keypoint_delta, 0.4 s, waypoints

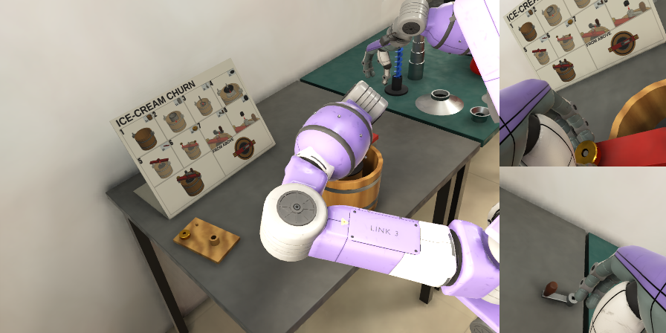R 288 596 1130, 0 100 0, -42 0 91, 47, tips 15 16 124, 24 77 125, 7 78 125, -10 40 66. L 66 615 755, 0 100 0, 88 0 -47, 20, tips 15 -29 124, 24 -64 125, 6 -63 125, -10 -43 56. Base. Camera 1557, -9 61 79, 99 14 0

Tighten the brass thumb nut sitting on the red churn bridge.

R500500500502500496498500504t500500500i500500500m500500500r500500500 L499501501486500502517501495t502483495i499507498m500506498r500499500 B500500500
